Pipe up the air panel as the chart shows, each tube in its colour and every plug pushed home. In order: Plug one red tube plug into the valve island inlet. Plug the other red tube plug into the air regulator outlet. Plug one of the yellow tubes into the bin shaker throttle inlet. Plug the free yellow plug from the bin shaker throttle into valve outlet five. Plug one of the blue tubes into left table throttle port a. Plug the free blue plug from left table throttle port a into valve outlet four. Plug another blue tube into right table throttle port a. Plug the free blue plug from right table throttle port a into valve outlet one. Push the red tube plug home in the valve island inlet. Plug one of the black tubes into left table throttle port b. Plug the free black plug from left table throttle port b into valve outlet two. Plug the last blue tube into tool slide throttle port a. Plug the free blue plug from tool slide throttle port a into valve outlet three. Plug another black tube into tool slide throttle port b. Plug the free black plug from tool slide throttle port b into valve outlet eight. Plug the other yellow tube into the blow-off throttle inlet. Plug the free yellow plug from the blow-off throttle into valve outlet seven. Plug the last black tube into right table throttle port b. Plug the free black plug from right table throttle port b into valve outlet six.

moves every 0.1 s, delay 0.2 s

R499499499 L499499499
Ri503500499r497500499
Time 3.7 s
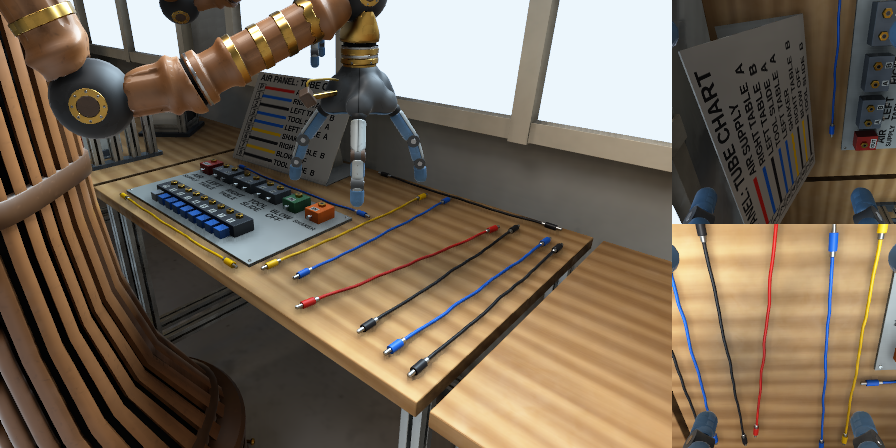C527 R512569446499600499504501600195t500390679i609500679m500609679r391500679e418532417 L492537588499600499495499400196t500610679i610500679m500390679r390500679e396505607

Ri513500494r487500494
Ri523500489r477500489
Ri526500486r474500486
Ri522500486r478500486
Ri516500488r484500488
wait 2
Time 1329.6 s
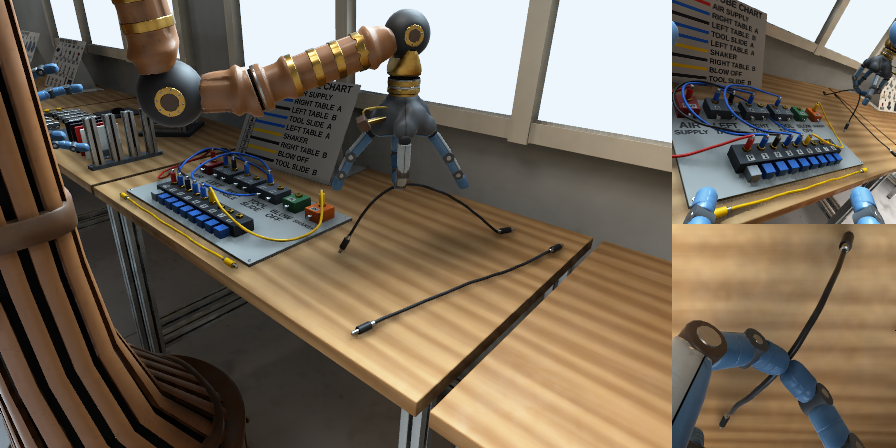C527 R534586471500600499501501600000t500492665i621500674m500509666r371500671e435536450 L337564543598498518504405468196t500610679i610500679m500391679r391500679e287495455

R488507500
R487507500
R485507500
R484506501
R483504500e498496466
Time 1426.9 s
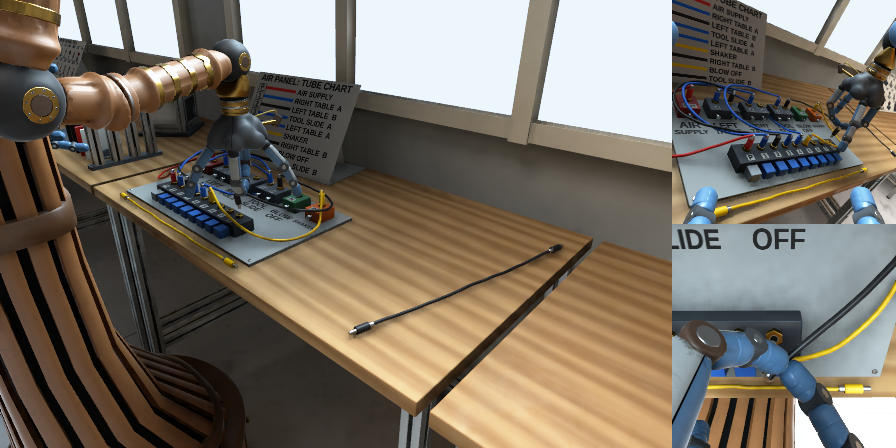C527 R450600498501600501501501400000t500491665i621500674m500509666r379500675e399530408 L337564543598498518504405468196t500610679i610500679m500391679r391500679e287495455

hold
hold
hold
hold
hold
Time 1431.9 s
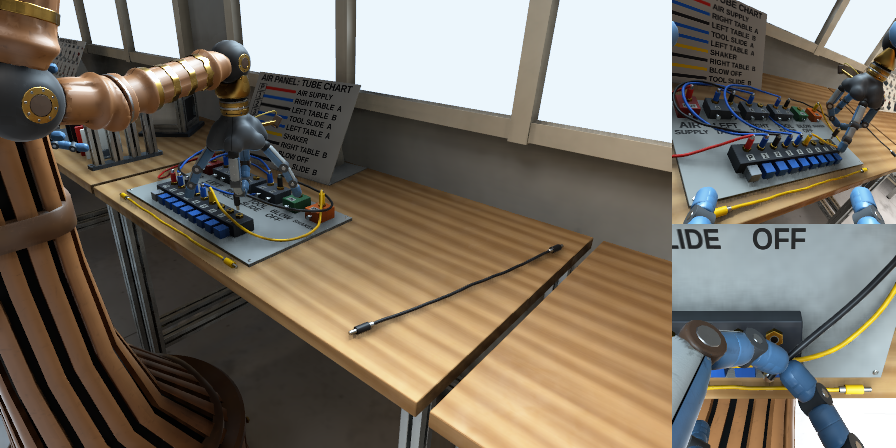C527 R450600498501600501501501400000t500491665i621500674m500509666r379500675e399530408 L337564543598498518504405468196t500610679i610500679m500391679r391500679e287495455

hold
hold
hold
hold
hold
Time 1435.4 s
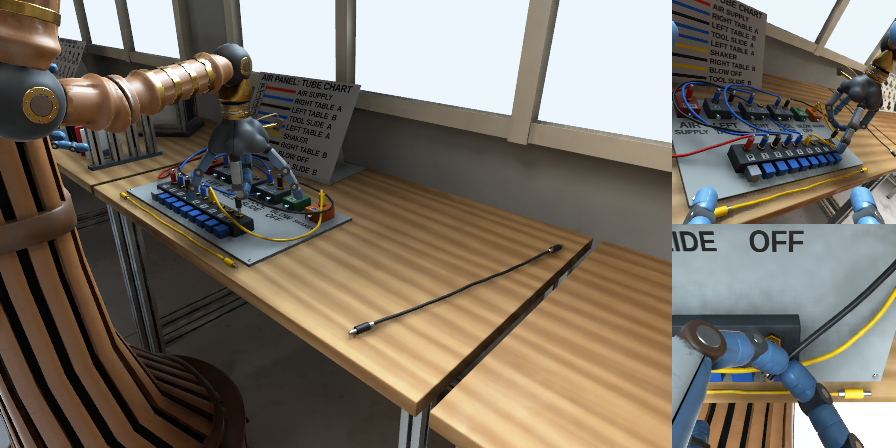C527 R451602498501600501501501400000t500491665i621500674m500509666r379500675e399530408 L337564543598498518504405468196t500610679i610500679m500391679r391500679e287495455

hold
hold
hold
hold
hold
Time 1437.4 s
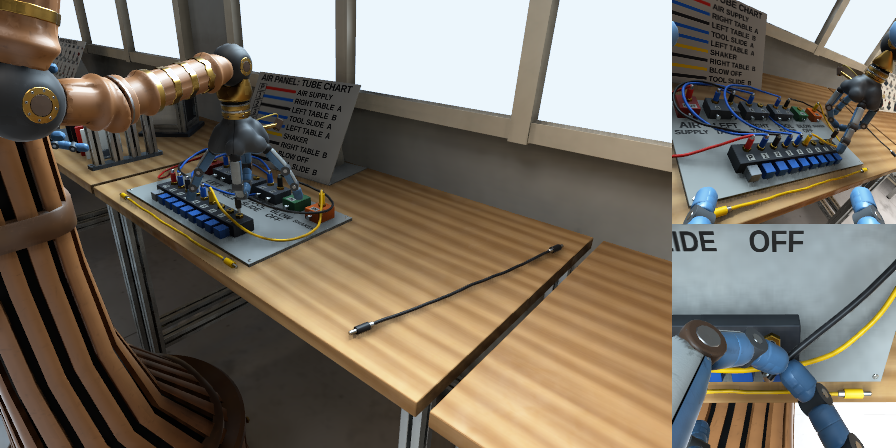C527 R451602498501600501501501400000t500491665i621500674m500509666r379500675e399530408 L337564543598498518504405468196t500610679i610500679m500391679r391500679e287495455

R500501500
hold
R501501500
R501501501
R501501501
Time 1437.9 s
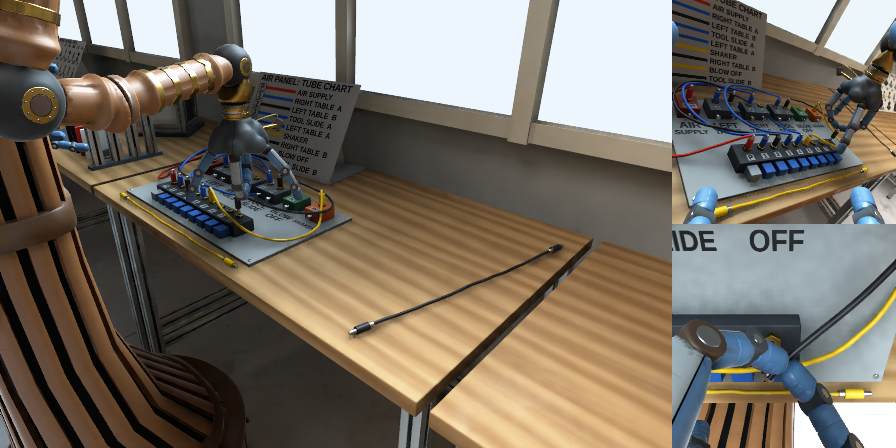C527 R451602498501600501501501400000t500491665i621500674m500509666r379500675e399530408 L337564543598498518504405468196t500610679i610500679m500391679r391500679e287495455

hold
hold
hold
hold
hold
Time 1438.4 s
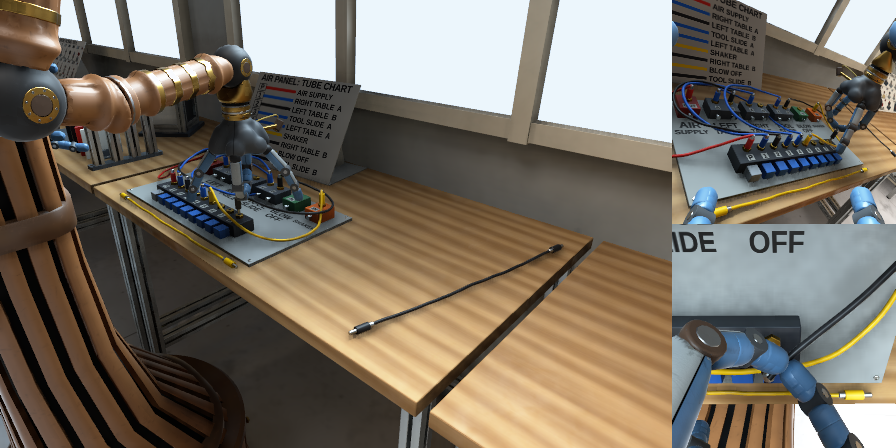C527 R451602498501600501501501400000t500491665i621500674m500509666r379500675e399530408 L337564543598498518504405468196t500610679i610500679m500391679r391500679e287495455

hold
hold
hold
hold
hold
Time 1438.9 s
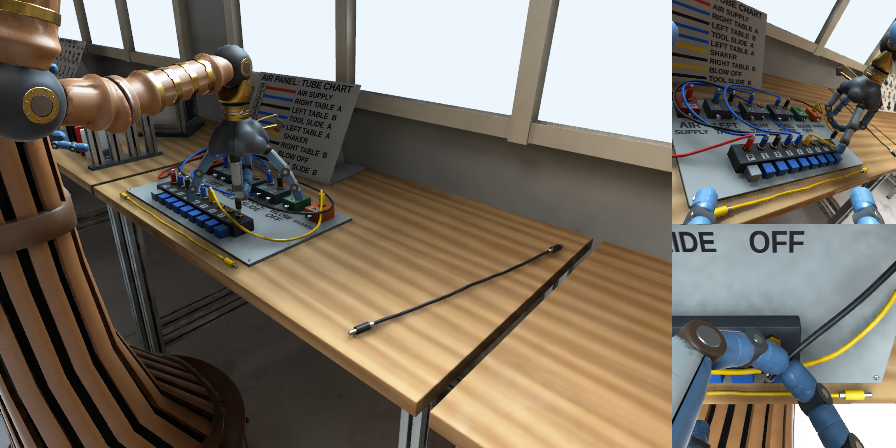C527 R451602498501600501501501400000t500491665i621500674m500509666r379500675e399530408 L337564543598498518504405468196t500610679i610500679m500391679r391500679e287495455

hold
hold
hold
hold
hold
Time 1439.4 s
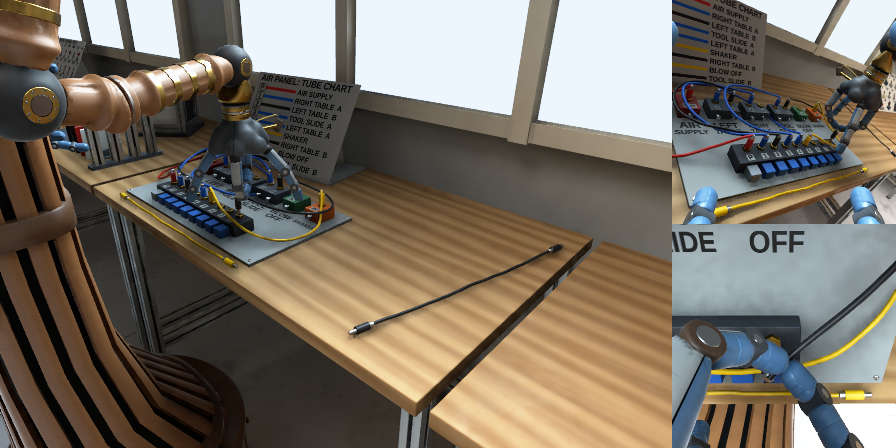C527 R451602498501600501501501400000t500491665i621500674m500509666r379500675e399530408 L337564543598498518504405468196t500610679i610500679m500391679r391500679e287495455

hold
R501501500
R501502500
hold
R501502501
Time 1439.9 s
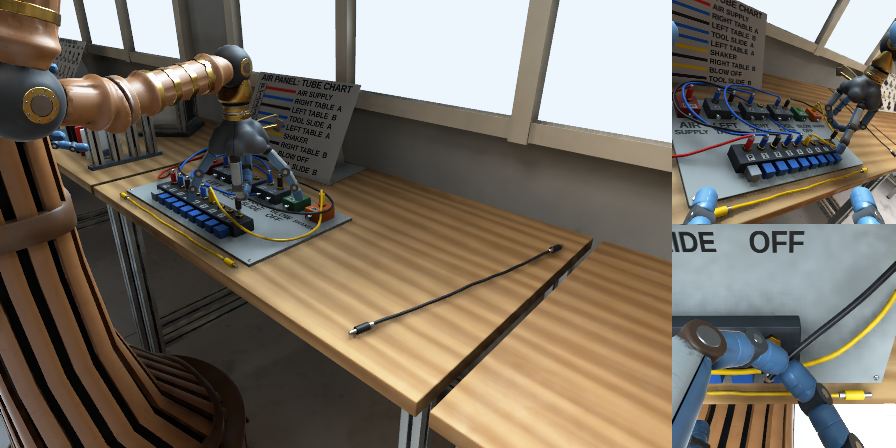C527 R451602498501600501501501400000t500491665i621500674m500509666r379500675e399530408 L337564543598498518504405468196t500610679i610500679m500391679r391500679e287495455

R501503501
hold
R500502500
hold
hold
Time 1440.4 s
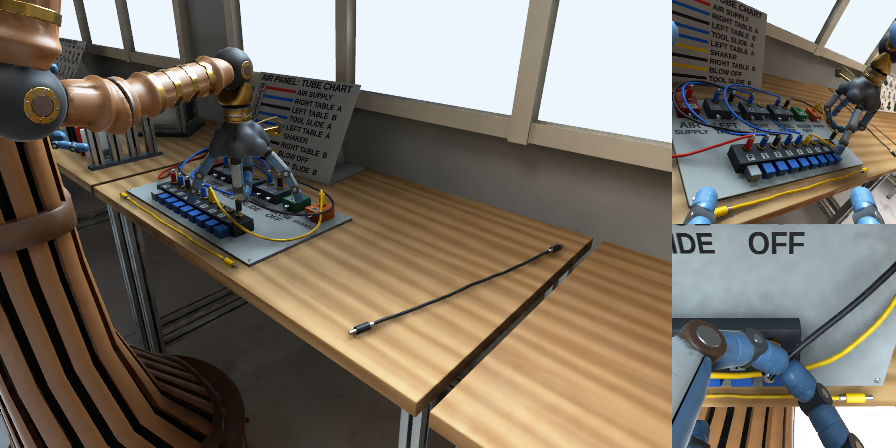C527 R451603498501600501501501400000t500491665i621500674m500509666r379500675e399530408 L337564543598498518504405468196t500610679i610500679m500391679r391500679e287495455

R501501500
hold
hold
hold
R500501500t500509493i501500500m500487491r499500499
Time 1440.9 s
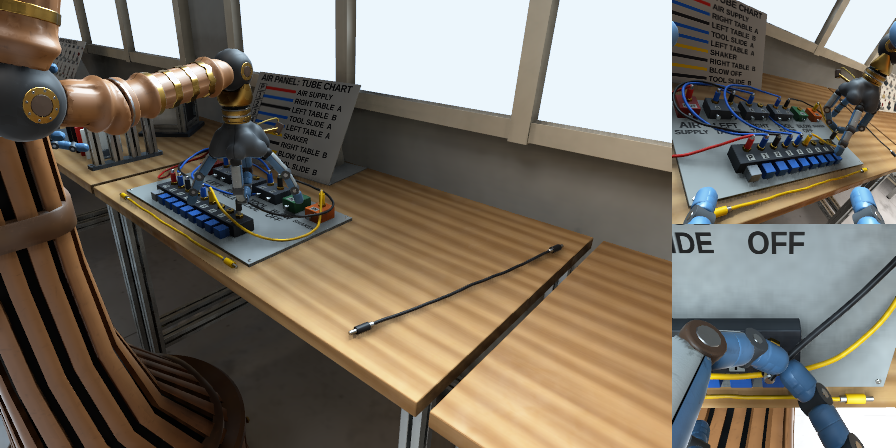C527 R451604498501600501501501400000t500491665i621500674m500509666r379500675e399530408 L337564543598498518504405468196t500610679i610500679m500391679r391500679e287495455

R499501500t500511491i500500501m500484487r501500500
R499502500i497500502r503500501
R499502500i495500502m500484487r504500502
R499503500
R499503500t500511491i497500501r503500501
R499504500e503500498
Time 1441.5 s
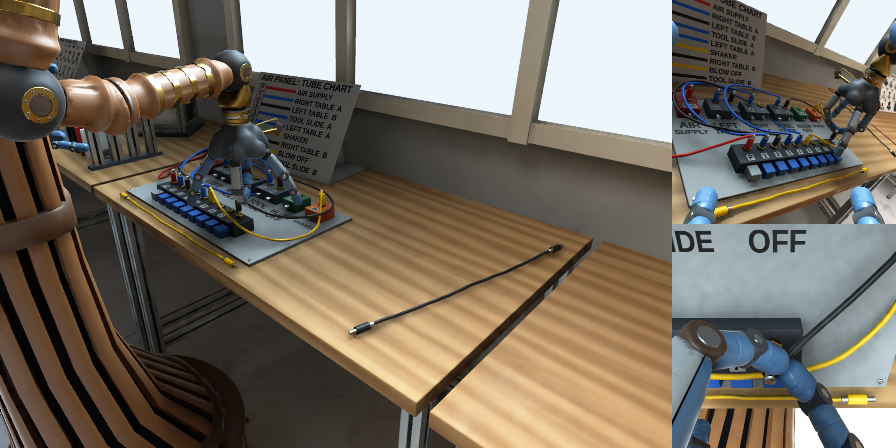C527 R450604498501600501501501400000t500491665i619500676m500509666r381500676e398530408 L337564543598498518504405468196t500610679i610500679m500391679r391500679e287495455

hold
R501503500
R501504500
R500504500
R500503500
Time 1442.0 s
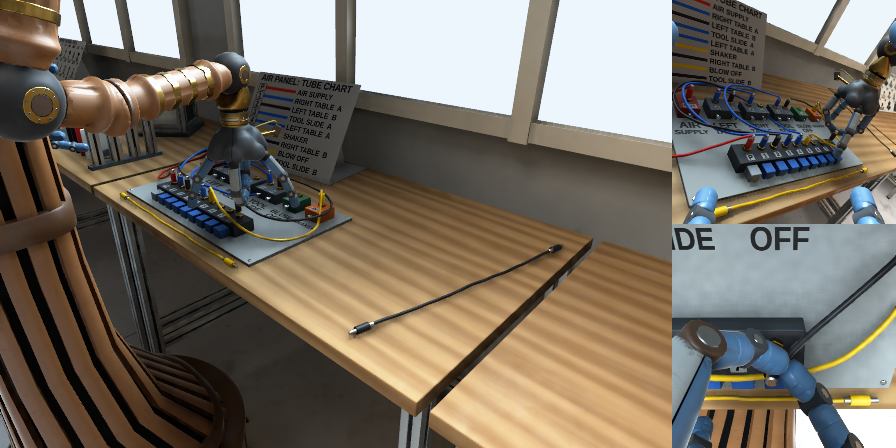C527 R450606498501600501501501400000t500491665i616500676m500509666r384500677e399530407 L337564543598498518504405468196t500610679i610500679m500391679r391500679e287495455

hold
hold
R501501500t500510492m500486489
R502500500t500509493m500487491
R502499500m500488491
R502498500t500507495m500491494
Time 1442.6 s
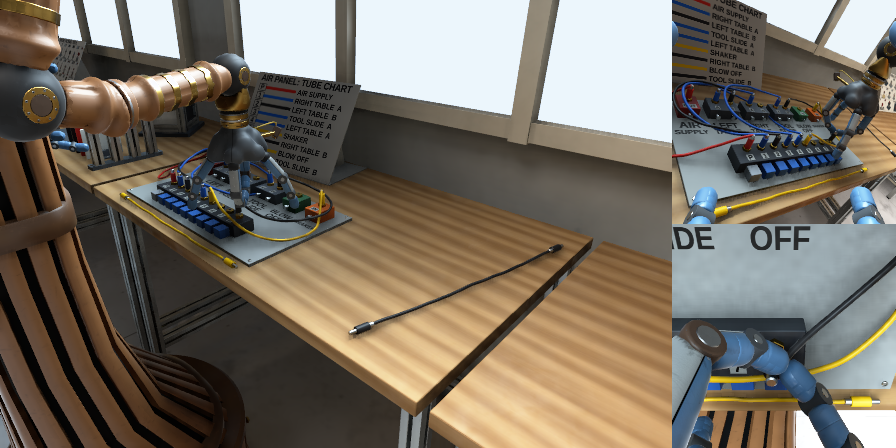C527 R450606498501600501501501400000t500491665i616500676m500509666r384500677e399530407 L337564543598498518504405468196t500610679i610500679m500391679r391500679e287495455

Ri502500499r498500499
Ri503500499r496500499
Ri504500499
Ri503500499r497500499
Ri502500499m500491493
Rt500504495i507500496m500495494r493500496
Rt500498497i517500490m500502496r483500490
Rt500494497i523500485m500506497r479500486
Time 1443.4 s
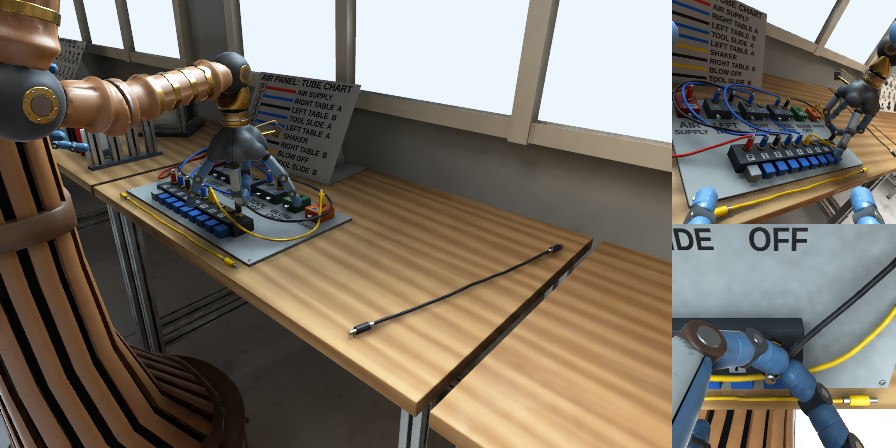C527 R450605498501600501501501400000t500491666i620500675m500509666r380500675e399530407 L337564543598498518504405468196t500610679i610500679m500391679r391500679e287495455

Rt500493498m500506498
Rt500494500i511500491m499506500r488500490
Rt500498500
Rm500501500
Ri502500498
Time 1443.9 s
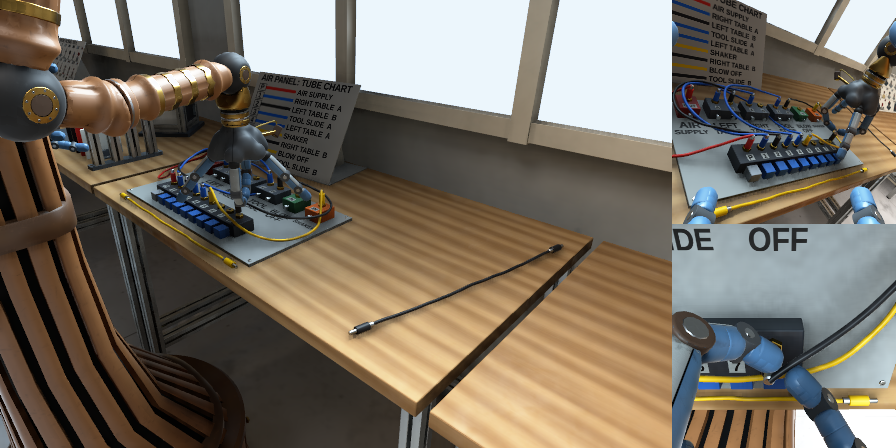C527 R450605498501600501501501400011t500484662i644500660m500515662r359500661e399530407 L337564543598498518504405468196t500610679i610500679m500391679r391500679e287495455

R501499500
R501498500
R501498500i503500497
R501497501
R500495501
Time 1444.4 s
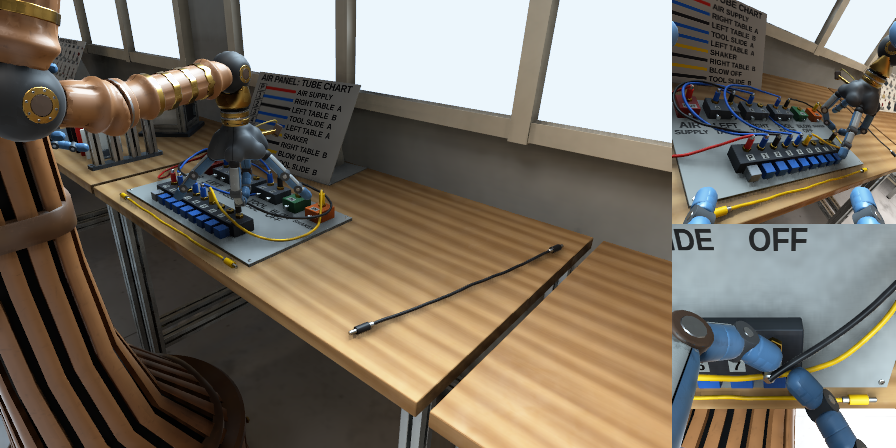C527 R450605498501600501501501400013t500484662i644500660m500516663r354500658e399530407 L337564543598498518504405468196t500610679i610500679m500391679r391500679e287495455

R500493500
R500493500
R501495500
hold
hold
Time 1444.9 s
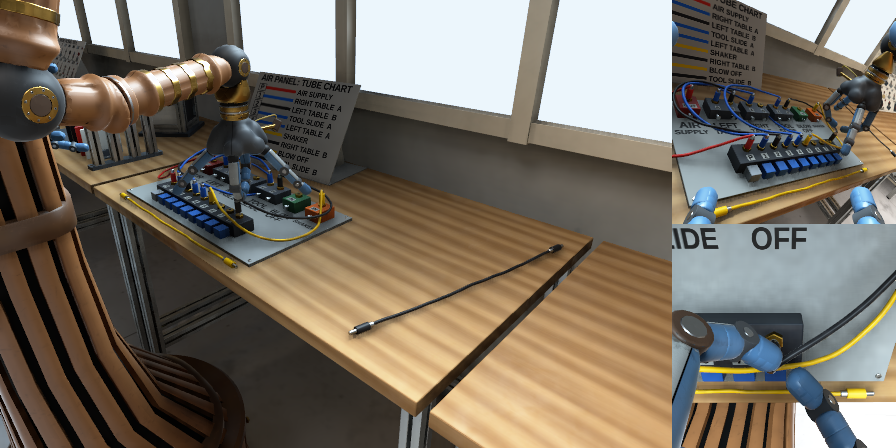C527 R450602498501600501501501400013t500484662i644500660m500516663r354500658e399530407 L337564543598498518504405468196t500610679i610500679m500391679r391500679e287495455

hold
R499500501t500505500i502500498m500495500
R498500501
R497500500m500495500
R496500500t500505500i503500497m500495500
R495499501m500495500
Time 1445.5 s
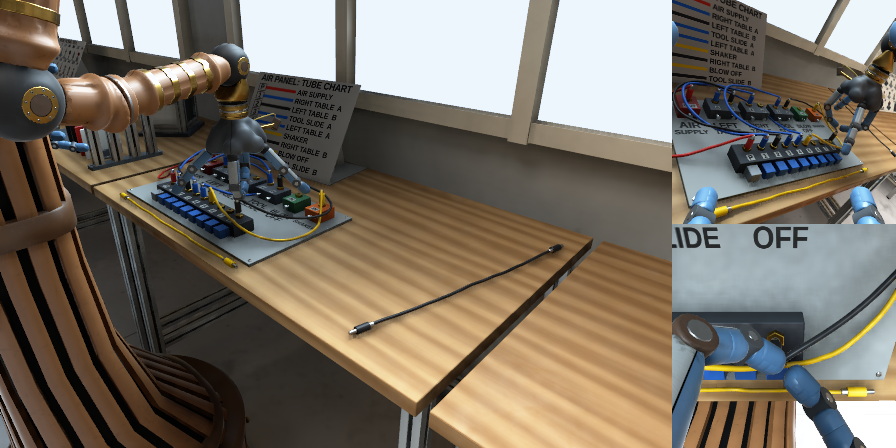C527 R449602498501600501501501400005t500488662i643500660m500512663r354500658e399530407 L337564543598498518504405468196t500610679i610500679m500391679r391500679e287495455

R495499501t500504500m500495500
R496500500t500501499i503500497m500497498r501500501
R498501500t500503497i499500500m500494495r505500505
Rt500504497i496500503m500494495r508500506
Ri495500504r508500506
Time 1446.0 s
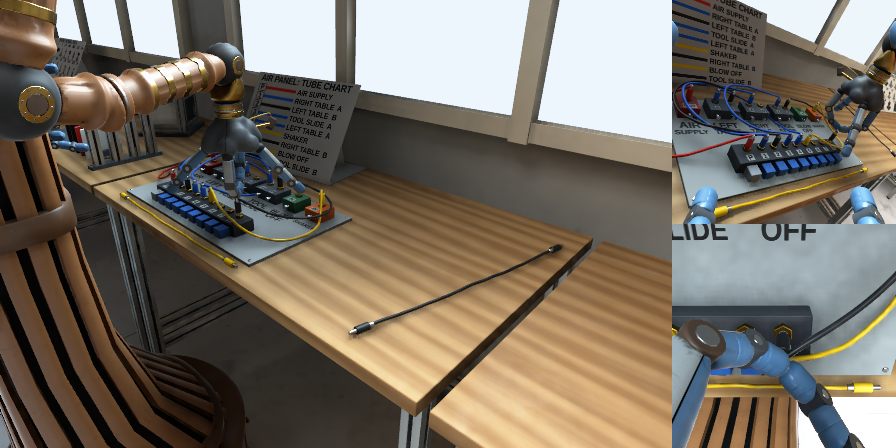C527 R447601498501600501501501400000t500492663i642500661m500508663r355500658e398529406 L337564543598498518504405468196t500610679i610500679m500391679r391500679e287495455

Ri497500503r508500506
Ri498500501r508500506
Rr508500505
Ri497500502r508500505
R501502500i494500504r508500505
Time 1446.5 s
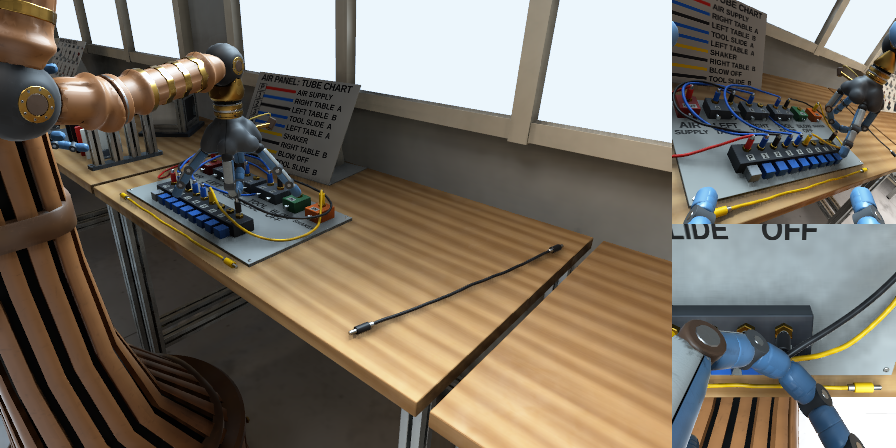C527 R447601498501600501501501400000t500493662i633500668m500508663r367500667e398529406 L337564543598498518504405468196t500610679i610500679m500391679r391500679e287495455

R501503500r507500504
R501504500i496500502r507500504
R501504500i498500501
R501504500i498500501
R501504500i497500502
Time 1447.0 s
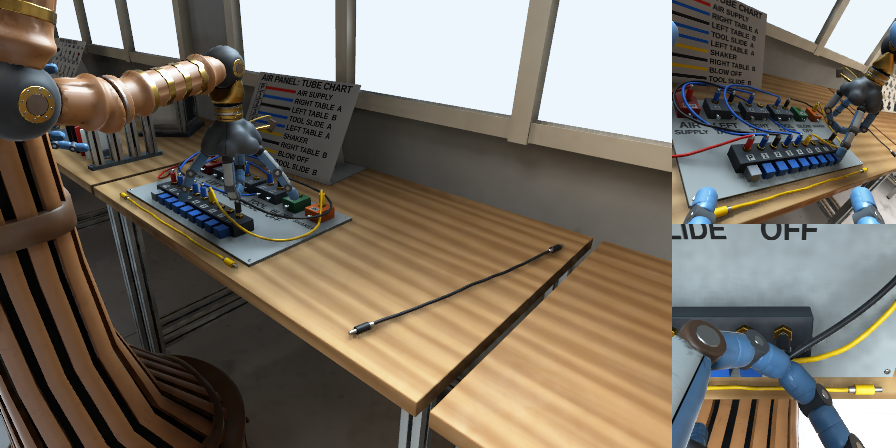C527 R447603498501600501501501400000t500493662i627500672m500508663r378500674e398529406 L337564543598498518504405468196t500610679i610500679m500391679r391500679e287495455

R501505500
R501506500i498500501
R500507500
R500507499
R500508499i499500500
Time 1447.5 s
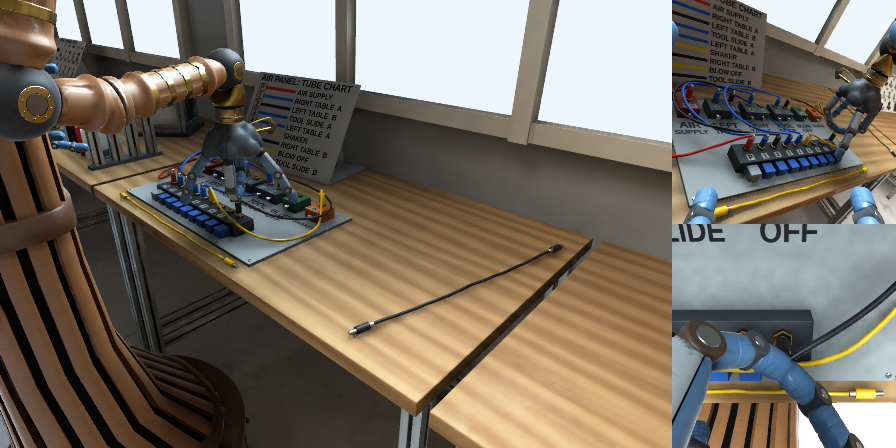C527 R447604498501600501501501400000t500493661i623500674m500507661r379500675e398529407 L336564543598498518504405468196t500610679i610500679m500391679r391500679e287495455

R501508499
R501507499i498500501
hold
R500507499
hold
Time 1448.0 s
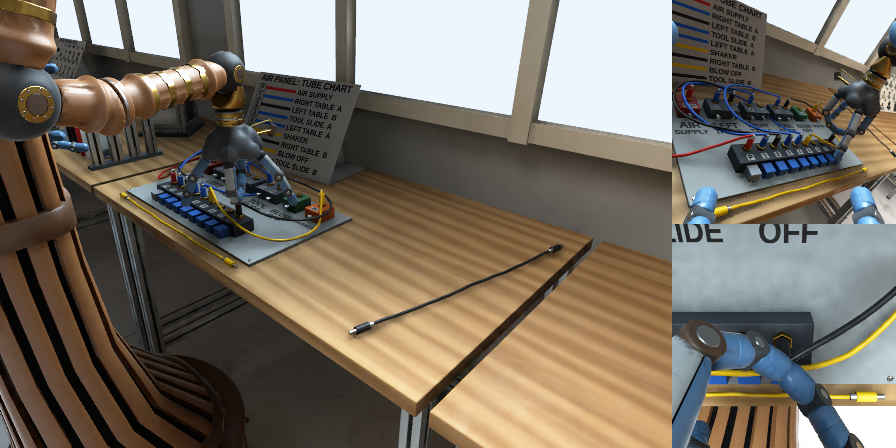C527 R447605498501600501501501400000t500494661i621500675m500507661r379500675e398529407 L336564543598498518504405468196t500610679i610500679m500391679r391500679e287495455

hold
R500502499
R500497499
R500490500
R500485500e503500498
R501485500
R501488499
R503490496
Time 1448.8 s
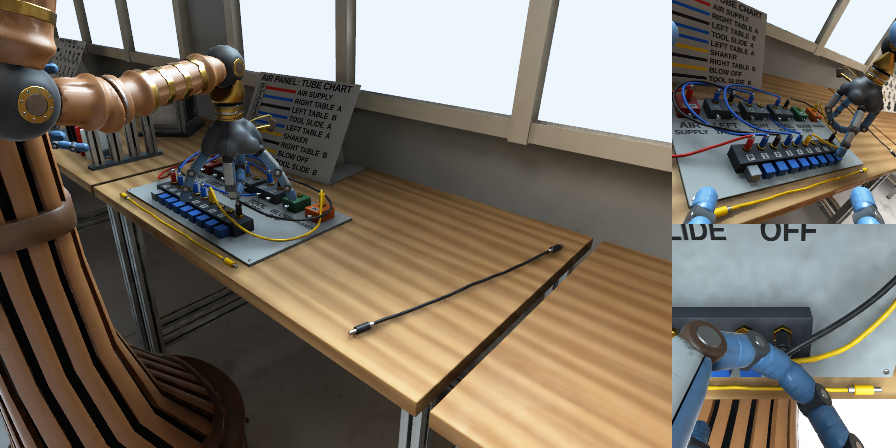C527 R447601498501600501501501400000t500493662i621500675m500507662r379500675e398530406 L337564543598498518504405468196t500610679i610500679m500391679r391500679e287495455

R508492491
R514493482
R520494474
R525495469
R526496468e496495490
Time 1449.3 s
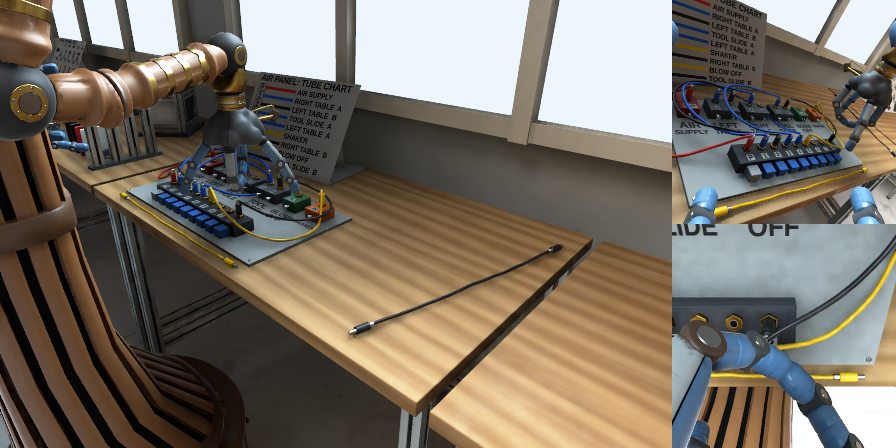C527 R450596494501600501501501400000t500493662i621500675m500507662r379500675e397529404 L337564543598498518504405468196t500610679i610500679m500391679r391500679e287495455

R525497470
R523499473
R521505476
R519510478
R519515479e501498496
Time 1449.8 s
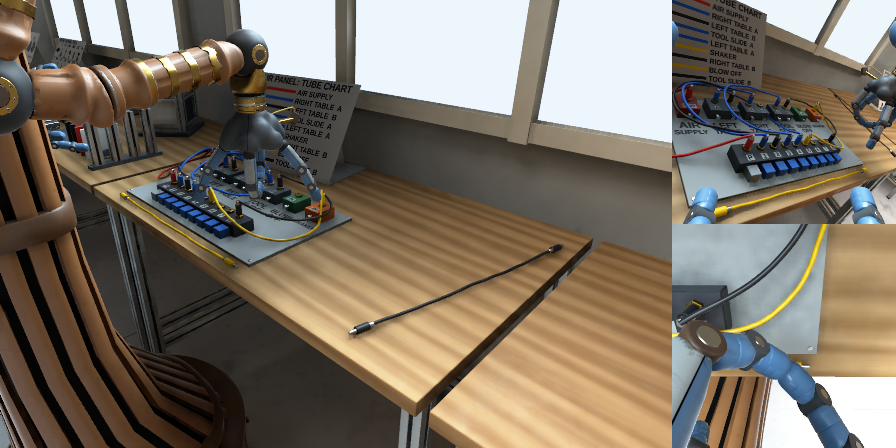C527 R463594477500600501501501400000t500493662i621500675m500507662r379500675e394526400 L337564543598498518504405468196t500610679i610500679m500391679r391500679e287495455

R519518479
R515520483
R511520487
R506518494
R502516498
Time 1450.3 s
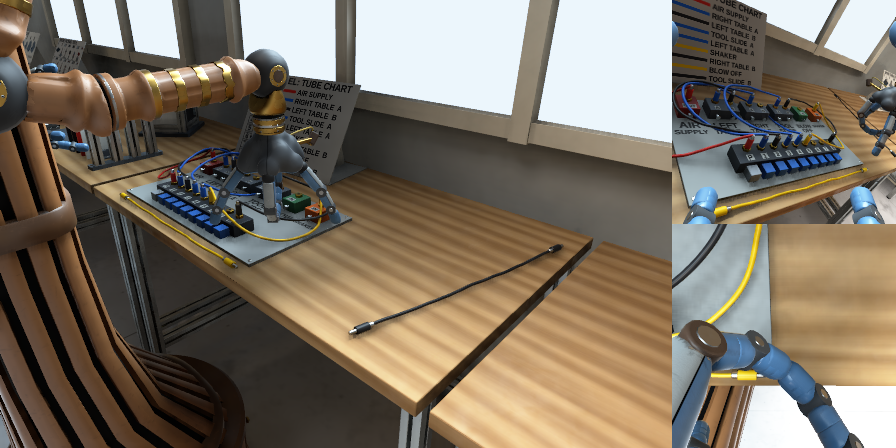C527 R472602465500600501501501400000t500493662i621500675m500507662r379500675e393525399 L337564543598498518504405468196t500610679i610500679m500391679r391500679e287495455

R500515500
R500515500
R501515501
R500514501e503501499
R500511501
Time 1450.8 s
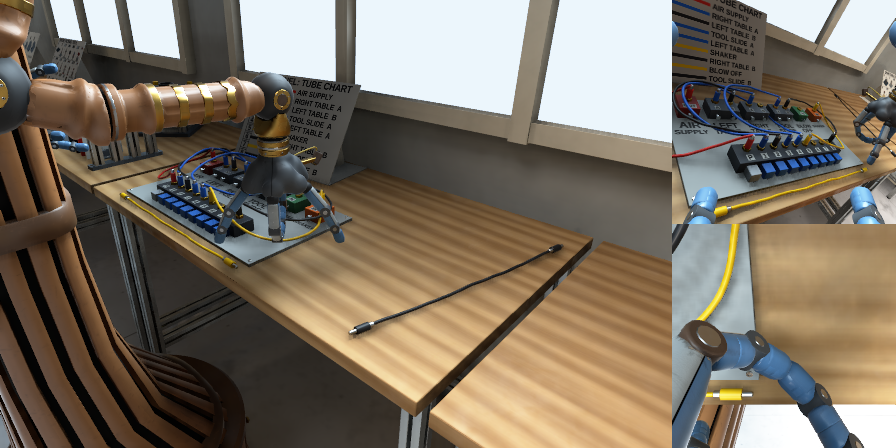C527 R474611464501600501501501400000t500493662i621500675m500507662r379500675e394526399 L337564543598498518504405468196t500610679i610500679m500391679r391500679e287495455

R500508500
hold
R500501501
hold
hold
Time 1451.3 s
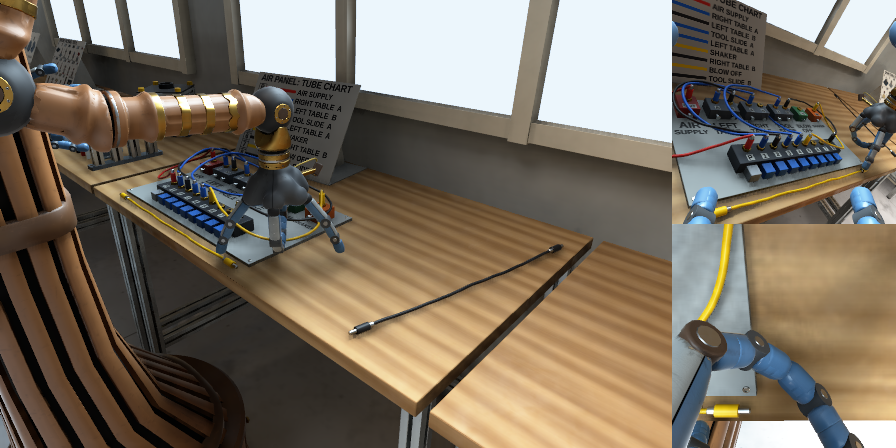C527 R474616464501600501501501400000t500493662i621500675m500507662r379500675e395526400 L337564543598498518504405468196t500610679i610500679m500391679r391500679e287495455

R501502500
R501504501
R501505501
R500504500
R501503499
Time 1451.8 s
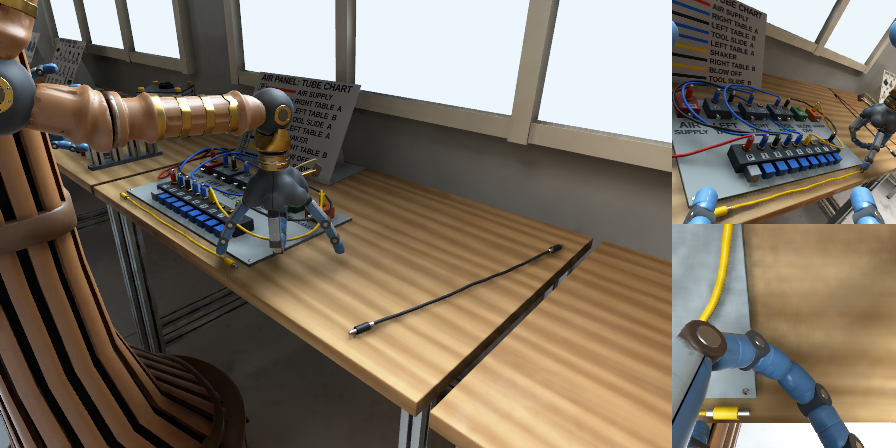C527 R474617464501600501501501400000t500493662i621500675m500507662r379500675e395526400 L337564543598498518504405468196t500610679i610500679m500391679r391500679e287495455

R502502499
R504500497
R507500495
R509500493
R509500493
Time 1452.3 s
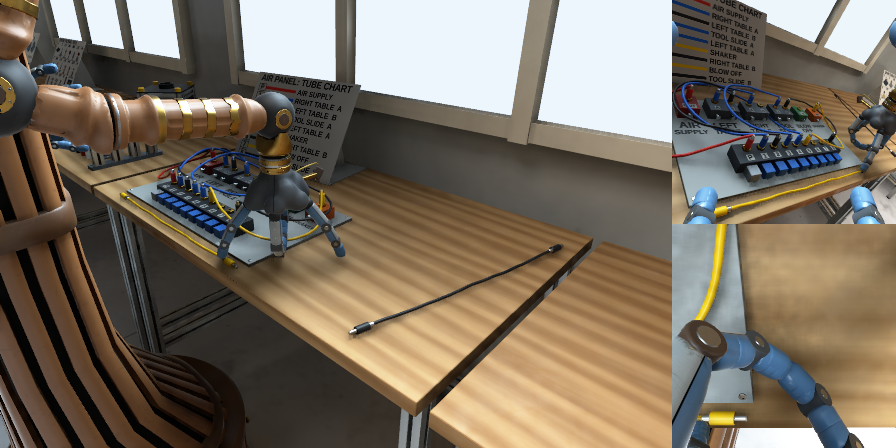C527 R475619463501600501501501400000t500493662i621500675m500507662r379500675e395526400 L337564543598498518504405468196t500610679i610500679m500391679r391500679e287495455

R510500492
R512500490
R514500489
R516500487e506502500
R518500487
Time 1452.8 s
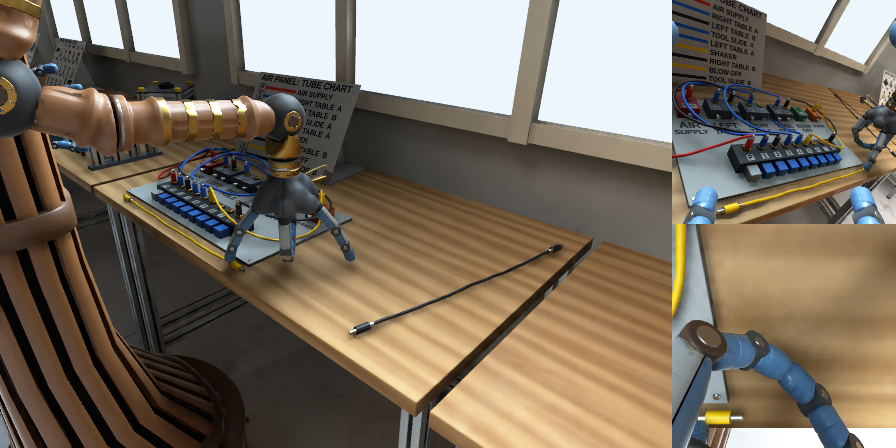C527 R480618458501600501501501400000t500493662i621500675m500507662r379500674e396527401 L337564543598498518504405468196t500610679i610500679m500391679r391500679e287495455

R519500485
R521500483
R522500483
R519500487
R513500491
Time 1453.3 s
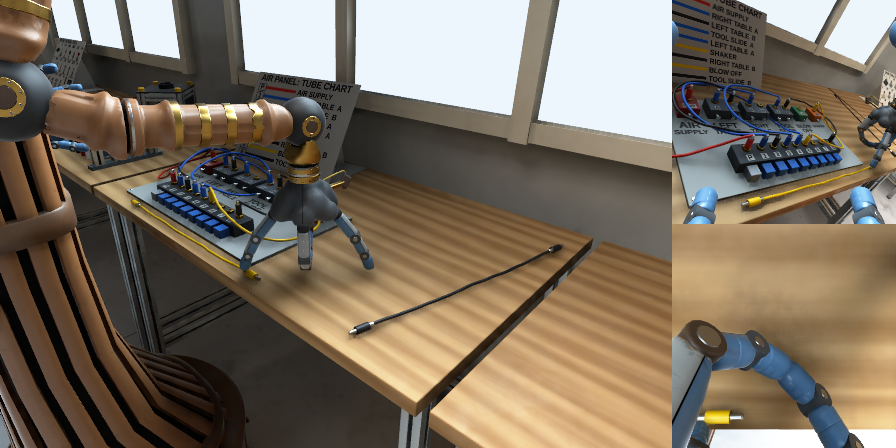C527 R489619450500600501501501400000t500493662i621500675m500507662r379500674e399529403 L337564543598498518504405468196t500610679i610500679m500391679r391500679e287495455

R507500496
hold
hold
hold
R500496501t500501499i502500498m500497498r498500499
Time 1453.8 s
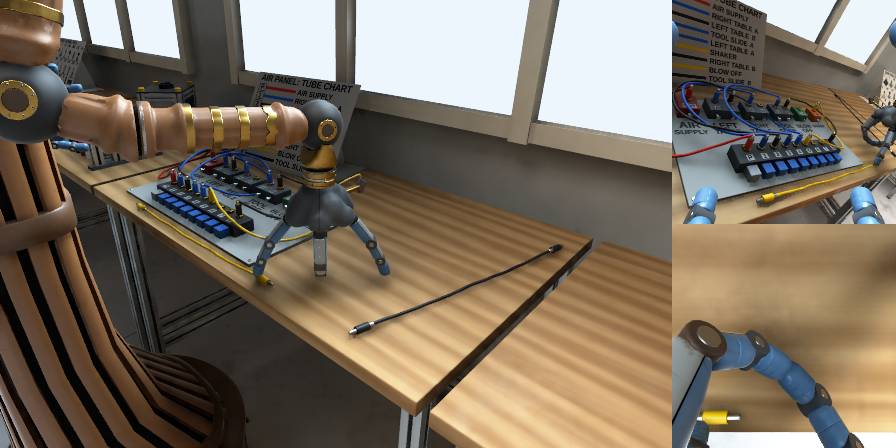C527 R495618446500600501501501400000t500493662i621500675m500507662r379500674e402530405 L337564543598498518504405468196t500610679i610500679m500391679r391500679e287495455

R500491501t500496500i512500493m500503499r491500494e500498495
R499488501t500491501i518500488m500509501r484500490
R498488502t500490501i520500487m500511501r484500489
R496491502500504500500i515500489r486500490
R492495502500508500500i509500493r490500492
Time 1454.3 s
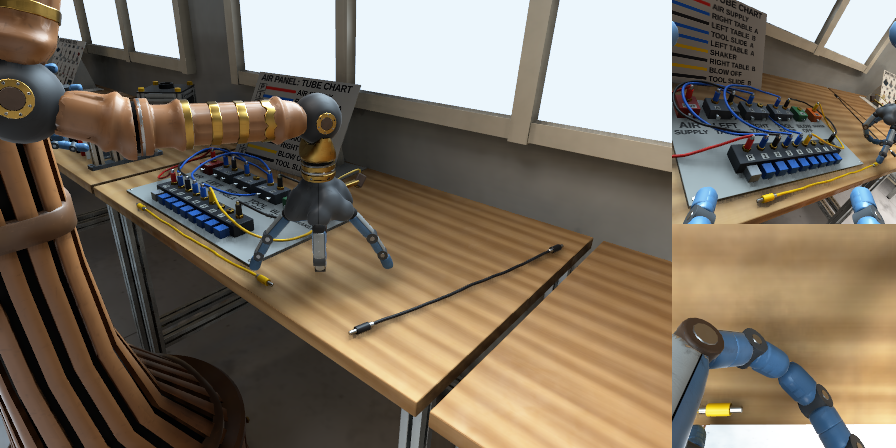C527 R495615446501600501501501400000t500490662i631500669m500509661r372500670e401529403 L337564543598498518504405468196t500610679i610500679m500391679r391500679e287495455

R486497502500511500500
R479498502500513501500r496500497
R473499502500514501500r497500498
R470499502500515500500
R472500502500515500500
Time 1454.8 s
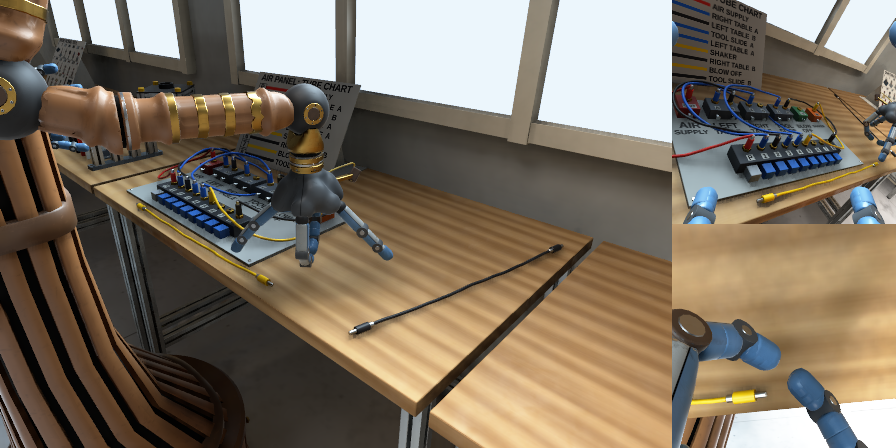C527 R489612447501600501485501401016t500483663i646500658m500518663r356500659e396528403 L337564543598498518504405468196t500610679i610500679m500391679r391500679e287495455

R474501502500514500500e480491495
R477502503500512501500
R481502503500510501500
R483503503500509500500
R483504503500508500500
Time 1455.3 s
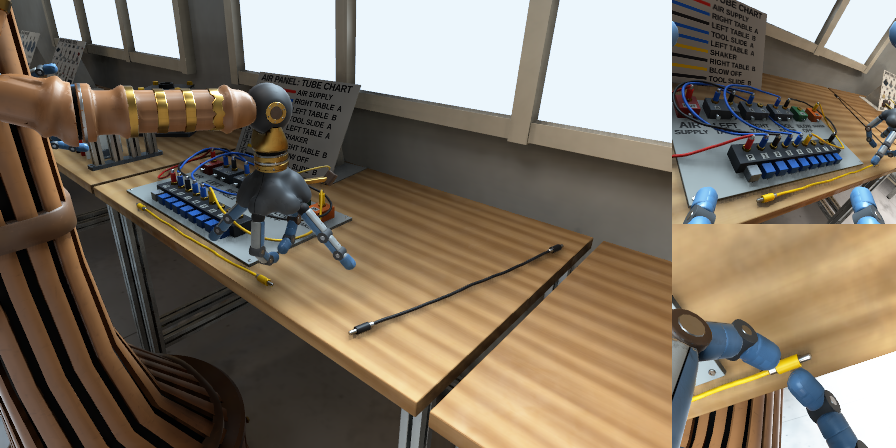C527 R474612448501600500459501409016t500483663i646500658m500518663r354500657e383523400 L337564543598498518504405468196t500610679i610500679m500391679r391500679e287495455

R483506503500509501500
R485507504500509500500
R486509504500509500500
R487509503500509500500e491495501
R490507502500507500500
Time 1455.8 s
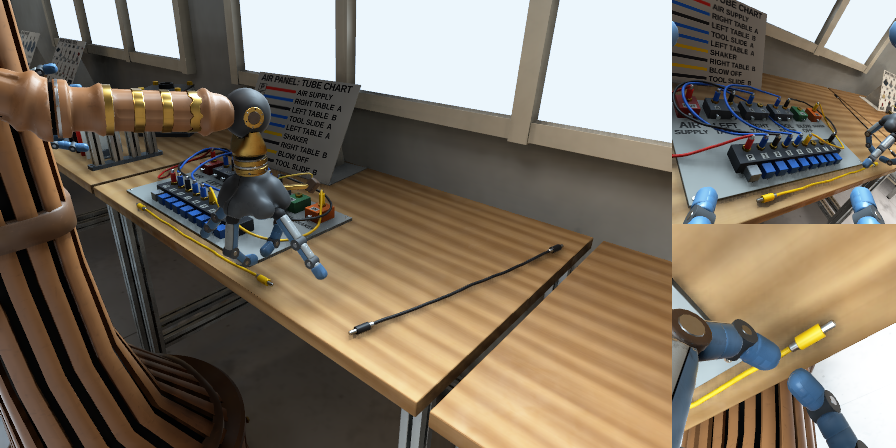C527 R465615449501600500444501417016t500483663i646500658m500518663r354500657e376520402 L337564543598498518504405468196t500610679i610500679m500391679r391500679e287495455

R493505502500504500500e499497494
hold
R500501500
hold
hold
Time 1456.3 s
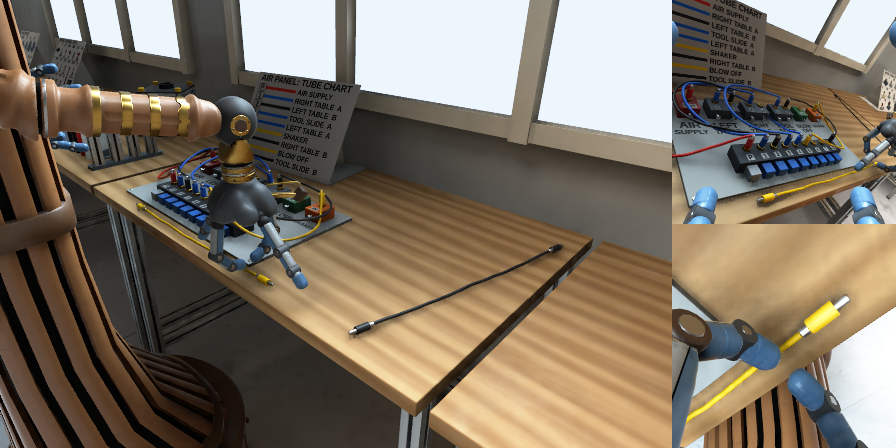C527 R460618450502600500435501424016t500483663i646500658m500518663r354500657e373518401 L337564543598498518504405468196t500610679i610500679m500391679r391500679e287495455

R501502501
R502504501
R502506501
R503507501
R502506501
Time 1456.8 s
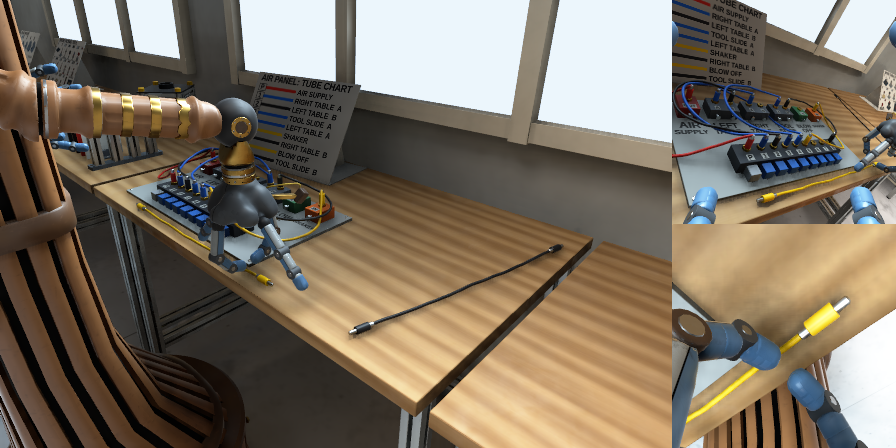C527 R460619450501600500435501424016t500483663i646500658m500518663r354500657e373518401 L337564543598498518504405468196t500610679i610500679m500391679r391500679e287495455

R501506501
R501505501
R501504501
R501504501
R501504500
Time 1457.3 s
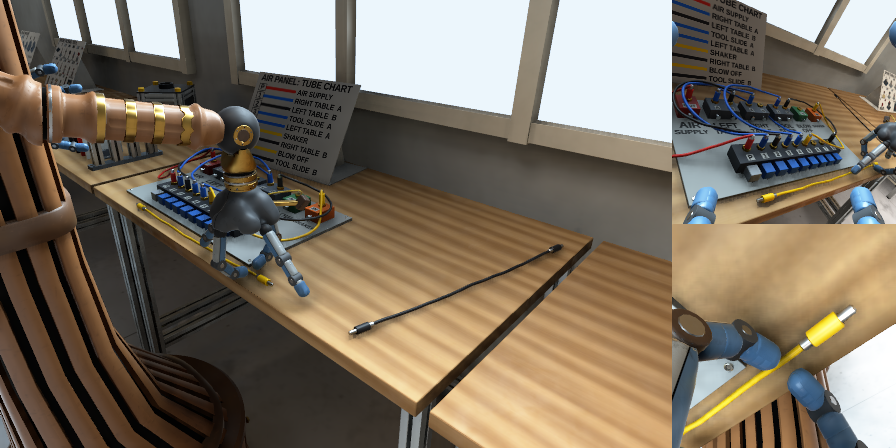C527 R461622450501600500436501424016t500483663i646500658m500518663r354500657e374519402 L337564543598498518504405468196t500610679i610500679m500391679r391500679e287495455

hold
R500501500
R500501501
hold
hold
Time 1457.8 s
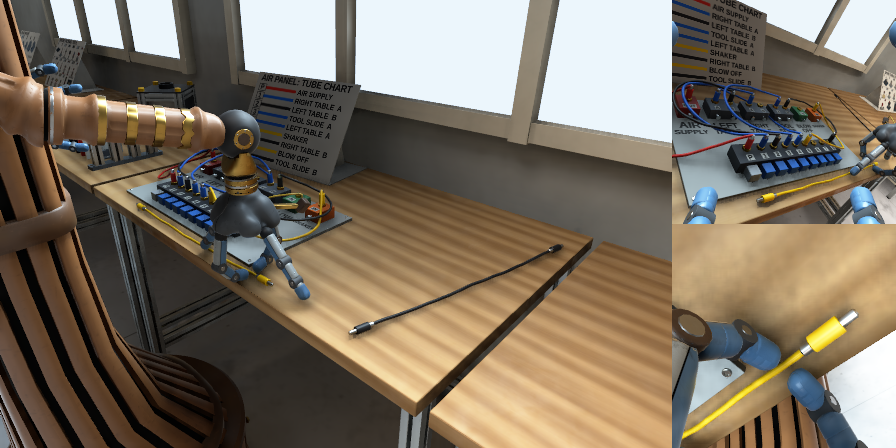C527 R461624450501600500436501424016t500483663i646500658m500518663r354500657e375519403 L337564543598498518504405468196t500610679i610500679m500391679r391500679e287495455

hold
Rt500505500m500495500
hold
Rt500505500m500495500
Rt500505500m500495500
Rt500505500m500495500
Rt500505500m500495500
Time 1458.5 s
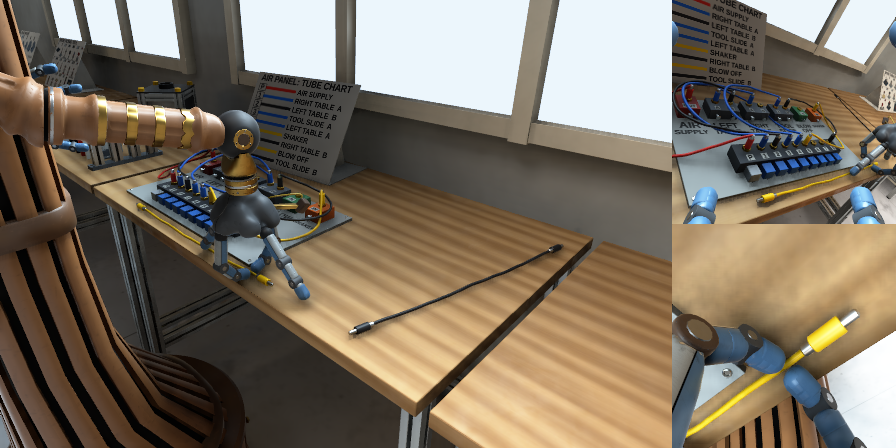C527 R461624450501600500436501424006t500488663i646500658m500513663r354500657e375520403 L337564543598498518504405468196t500610679i610500679m500391679r391500679e287495455

Rt500505499m500494499
Rt500506499m500493500
Rt500503497m500495496r501500501
Rt500506495i497500503m500491494r506500505
Rt500507494i493500506m500491493r507500506
